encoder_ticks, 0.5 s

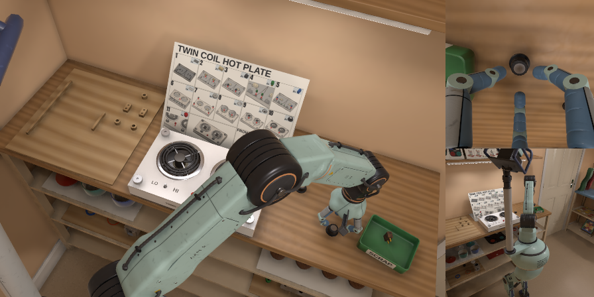R joints 42 38 84 7 51 -106, 413 -388 45, 1 -1 -100, 50 87 0, 43, tips 0 -30 146, 25 15 147, -25 15 147. Torso joints 275. Base. Camera -177 -218 1030, 57 17 -80, 35 -94 5
2530,2486,3005,2126,2632,837,43,0,-30,146,25,15,147,-25,15,147,275,0,0,2048

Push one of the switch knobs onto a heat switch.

2535,2500,3037,2133,2584,823,43,0,-30,146,25,15,147,-25,15,147,275,0,0,2048
